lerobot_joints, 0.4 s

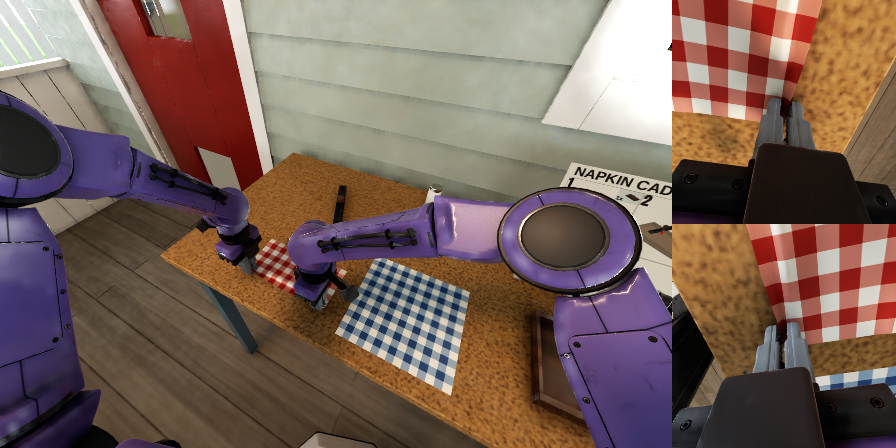R joints 118 -10 55 85 -34 -67 22, 423 105 15, 0 0 -100, 95 -32 0, 8. L joints 142 17 1 105 -12 -44 -88, 491 309 14, 0 0 -100, -95 32 0, 8. Torso joints 655. Base. Camera 131 14 575, 70 12 -70, 17 -99 0
{"right_j1.pos": 118.3, "right_j2.pos": -10.4, "right_j3.pos": 54.6, "right_j4.pos": 85.2, "right_j5.pos": -33.9, "right_j6.pos": -67.4, "right_j7.pos": 22.0, "right_grip.pos": 9, "left_j1.pos": 141.7, "left_j2.pos": 17.4, "left_j3.pos": 1.1, "left_j4.pos": 104.9, "left_j5.pos": -12.1, "left_j6.pos": -44.4, "left_j7.pos": -87.9, "left_grip.pos": 9, "t1.pos": 655.4, "forward.pos": 0.0, "left.pos": 0.0, "turn_left.pos": 0.0}

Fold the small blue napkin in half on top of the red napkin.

{"right_j1.pos": 120.6, "right_j2.pos": -9.3, "right_j3.pos": 55.9, "right_j4.pos": 86.2, "right_j5.pos": -32.0, "right_j6.pos": -69.2, "right_j7.pos": 22.2, "right_grip.pos": 32, "left_j1.pos": 144.6, "left_j2.pos": 17.5, "left_j3.pos": 1.0, "left_j4.pos": 105.6, "left_j5.pos": -11.2, "left_j6.pos": -46.9, "left_j7.pos": -87.4, "left_grip.pos": 31, "t1.pos": 655.6, "forward.pos": 0.0, "left.pos": 0.0, "turn_left.pos": 0.0}
